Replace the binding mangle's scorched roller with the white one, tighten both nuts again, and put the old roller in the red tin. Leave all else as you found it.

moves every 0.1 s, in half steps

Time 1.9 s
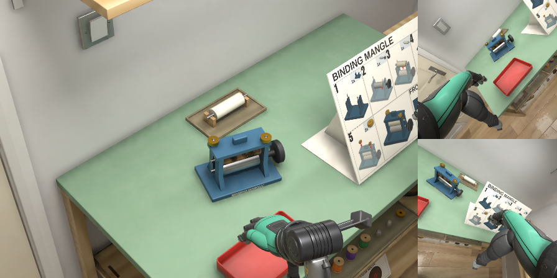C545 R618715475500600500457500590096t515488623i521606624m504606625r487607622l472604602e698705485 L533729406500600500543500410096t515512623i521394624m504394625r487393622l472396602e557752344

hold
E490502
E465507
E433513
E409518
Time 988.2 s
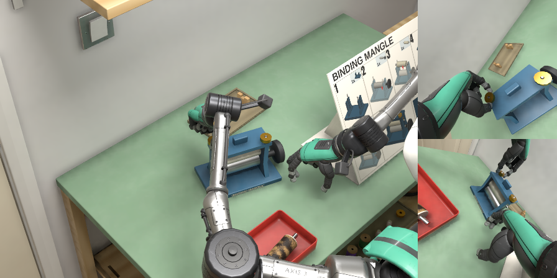C545 R562772490500600500413500550059t515510624i524584626m506584625r490540566l479539560e647706534 L504754507500600500530500405008t506470624i524438626m507456570r490460563l478460557e512724401

Lt499484498
Lt501484498i498514496
Lt496498500i503502500
Lt495502500i505499500
Lt497503500i503497500
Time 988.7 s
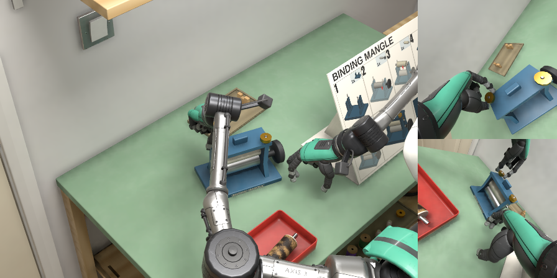C545 R562772490500600500413500550059t515510624i524584626m506584625r490540566l479539560e647706534 L504754507500600500530500405004t498467624i531440626m507456570r490460563l478460557e512724401

Lt503506500i498494500
Lt510508500i490492500
Lt516508500i485493500
Lt514504500i487497500
Lt508498499i493503499
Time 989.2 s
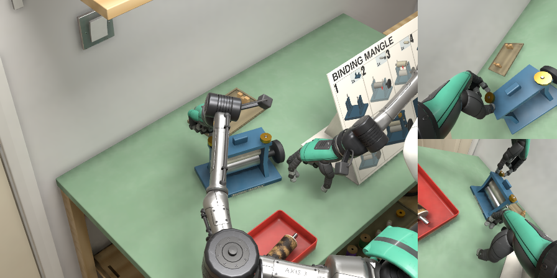C545 R562772490500600500413500550059t515510624i524584626m506584625r490540566l479539560e647706534 L504754507500600500530500405017t515476625i516431626m507456570r490460563l478460557e512724401

Lt503490498i499510498
Lt501486497i501514497
Lt498488498i502513498
Li502512497
Lt497488497i503513496
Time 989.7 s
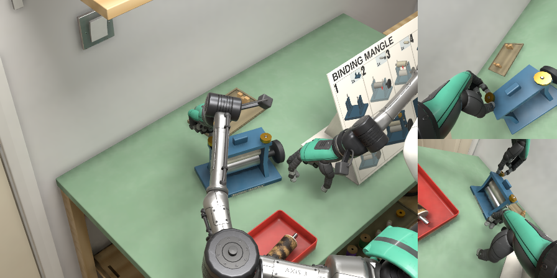C545 R562772490500600500413500550059t515510624i524584626m506584625r490540566l479539560e647706534 L504754507500600500530500405011t515472625i515435626m507456570r490460563l478460557e512724401

Lt497487497i504513496
Lt496486497i505513496
Lt496485497i505514496
Lt497484497i504515496
Lt498484498
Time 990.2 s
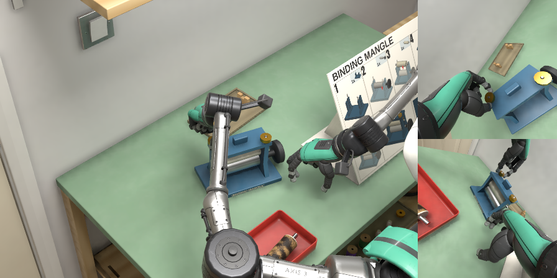C545 R562772490500600500413500550059t515510624i524584626m506584625r490540566l479539560e647706534 L504754507500600500530500405007t505469624i526438626m507456570r490460563l478460557e512724401

Lt501484498i500515496
Lt496497500i503503500
Lt495500500i504500500
Lt496502500i504498500
Lt500504500i500496500
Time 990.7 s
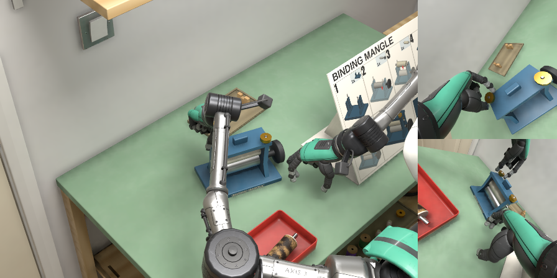C545 R562772490500600500413500550059t515510624i524584626m506584625r490540566l479539560e647706534 L504754507500600500530500405005t498467625i532439626m507456570r490460563l478460557e512724401

Lt507508500i493493500
Lt514508500i486492500
Lt516506500i485494500
L500500500t512501499i491500499
Lt505494499i497507499
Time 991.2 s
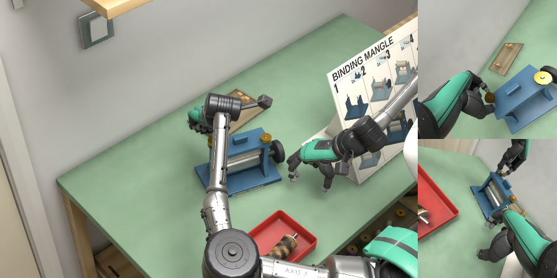C545 R562772490500600500413500550059t515510624i524584626m506584625r490540566l479539560e647706534 L504754507500600500530500405016t516475624i515432625m507456570r490460563l478460557e512724401

Lt502488498i501513498
Lt500486498i501514498
Lt498488497i502512497
Lt497488497i503512497
Lt496487497i504513496
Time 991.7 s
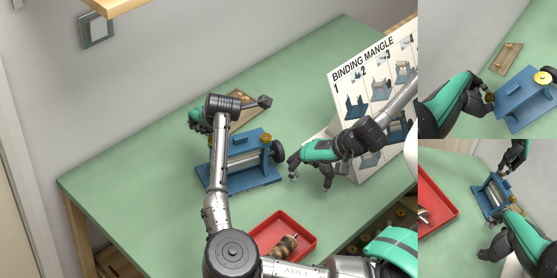C545 R562772490500600500413500550059t515510624i524584626m506584625r490540566l479539560e647706534 L504754507500600500530500405011t515472625i516435626m507456570r490460563l478460557e512724401

Lt495486497i504513496
Lt496485497i505514496
Lt496484497i504514496
Lt498484497i503515496
Lt500484498i500515496
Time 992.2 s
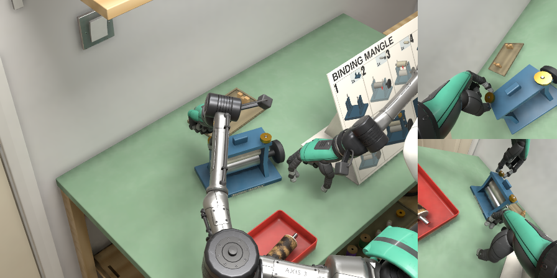C545 R562772490500600500413500550059t515510624i524584626m506584625r490540566l479539560e647706534 L504754507500600500530500405006t504468624i527439626m507456570r490460563l478460557e512724401

Lt502485498
Lt496499500i503501500
Lt495502500i505498500
Lt498504500i503497500
Lt504507500i497494500
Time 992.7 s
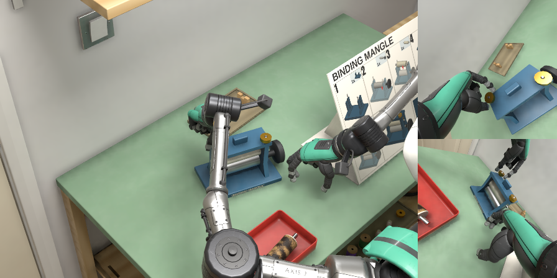C545 R562772490500600500413500550059t515510624i524584626m506584625r490540566l479539560e647706534 L504754507500600500530500405007t498469624i532438626m507456570r490460563l478460557e512724401

Lt512508500i489492500
Lt516507500i484493500
Lt513503500i488497500
Lt507496499i494504499
Lt503489498i500511498
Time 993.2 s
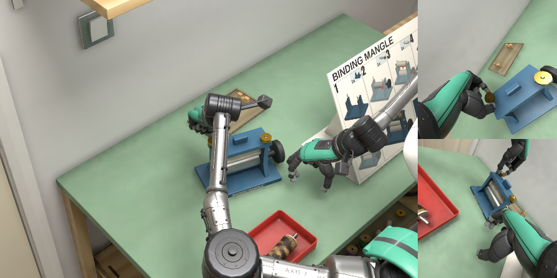C545 R562772490500600500413500550059t515510624i524584626m506584625r490540566l479539560e647706534 L504754507500600500530500405014t516474624i515433625m507456570r490460563l478460557e512724401

Lt501486497i502515497
Lt498488497
Lt497488497
Lt497488497i503512496
Lt496487497i504513496
Lt496486497i505513496
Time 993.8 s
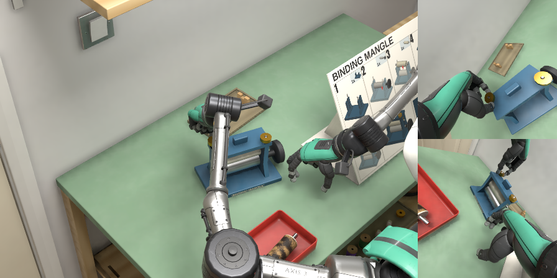C545 R562772490500600500413500550059t515510624i524584626m506584625r490540566l479539560e647706534 L504754507500600500530500405011t513472624i518436625m507456570r490460563l478460557e512724401

Lt496484498i504514497
Lt497484498i503515497
Lt499484498i502515497
Lt501484498i500515496
Lt504490499i499510497
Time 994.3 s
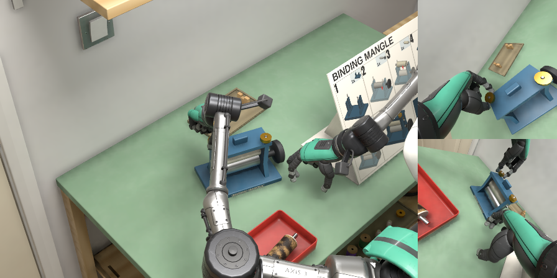C545 R562772490500600500413500550059t515510624i524584626m506584625r490540566l479539560e647706534 L504754507500600500530500405003t502467625i528441626m507456570r490460563l478460557e512724401

Lt500496499i500504498
Lt496501500i503498500
Lt496503500i503497500
Lt501506500i498494500
Lt509508500i492492500
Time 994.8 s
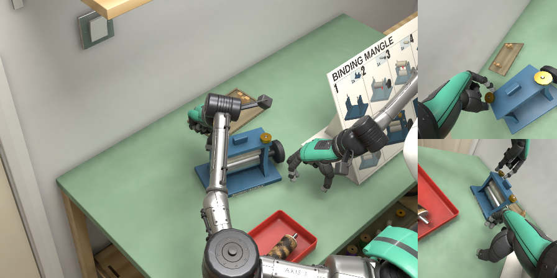C545 R562772490500600500413500550059t515510624i524584626m506584625r490540566l479539560e647706534 L504754507500600500530500405007t499469625i531438626m507456570r490460563l478460557e512724401

Lt514508500i486493500
Lt501500500i499500500
Lt500499500i500501500m500500501
Lt506501499i494498499m499500504r500500502l500500501
hold
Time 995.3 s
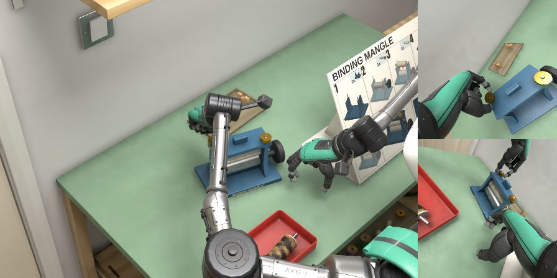C545 R562772490500600500413500550059t515510624i524584626m506584625r490540566l479539560e647706534 L504754507500600500530500405014t508473625i522433626m507456571r490460564l478460557e512724401

Lr500500502l500500501
Lt502495500i498502500m500500501l501501502
Lt501496500i499503500r500500501
Lt501496500i500504500
Lt500501500i500504500
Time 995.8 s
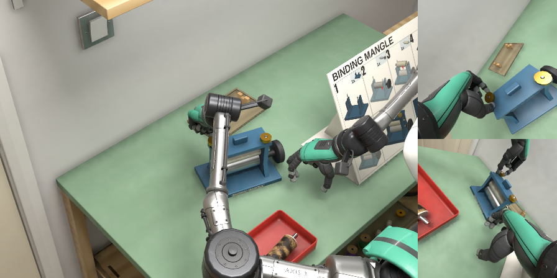C545 R562771490500600500413500550059t515510624i524584626m506584625r490540566l479539560e647706534 L504754507500600500530500405013t515473624i515433625m506457574r490460566l479461560e512724401

Li500504500
Lt500498500i500501500
Lt501491498i501506498m500500499r500500498l500500498
Lt502486497i502511497m500500497r500500497
Lt502485496i502513496r500500497l500500497
Li501513496m500500497r500500497
Li501513496m500500497r500500497l501500497
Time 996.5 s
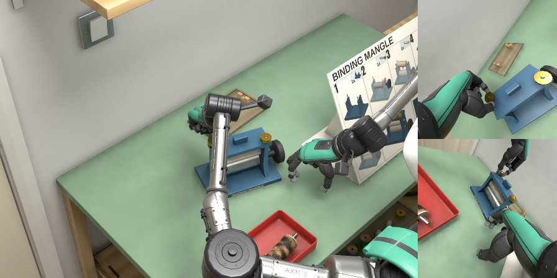C545 R562772490500600500413500550059t515510624i524584626m506584625r490540566l479539560e647706534 L504754507500600500530500405011t515472624i516435625m506456571r490460563l479461557e512724401

Lm500500497r500500497
Lm500500497r500500497l501499498
Lm500500497r500499497l500500498
hold
Lm500500497r500499498l500500498
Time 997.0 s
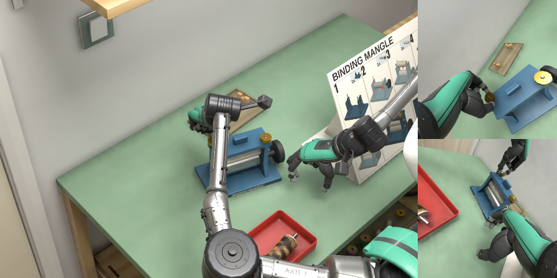C545 R562772490500600500413500550059t515510624i524584626m506584625r490540566l479539560e647706534 L504754507500600500530500405011t515472624i515435625m506456566r490459558l479461553e512724401

hold
hold
Lm500499498r500499499l500499499
hold
hold
Lt501486496r499499499l500499499
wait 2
Lt501489497i502511497m500500501r500500501l500500501
Lt500502500i500498500m500500502r500501502l500501502
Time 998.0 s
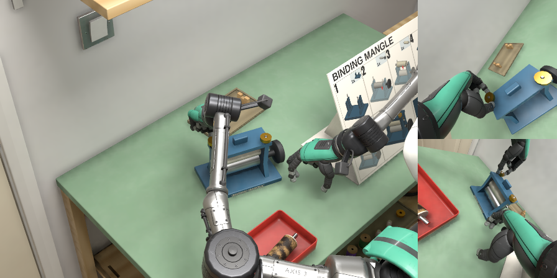C545 R562772490500600500413500550059t515510624i524584626m506584625r490540566l479539560e647706534 L504754507500600500530500405012t515472624i515435625m506455563r490458556l478459551e512724401

Lt500505500i500495500m500500503r500501503
Ll501501502
Lm500500502r500500502
Lm500500502r500500502l501500502
hold
Lt500495499i500505499m500500502
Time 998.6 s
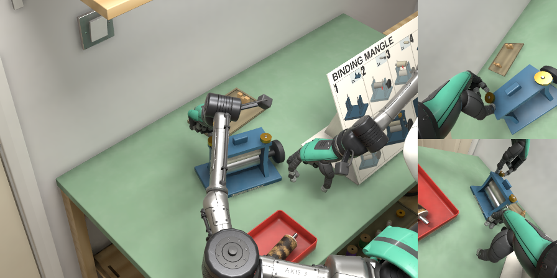C545 R562772490500600500413500550059t515510624i524584626m506584625r490540566l479539560e647706534 L504754507500600500530500405019t514476624i515430625m506455567r490459561l479460555e512724401

Lt501487498i501512498r500500501l500500501
Lt501482496i502518496
Lt498483496i503517496
Lm500500501
Lt498483496i503516495r500500501
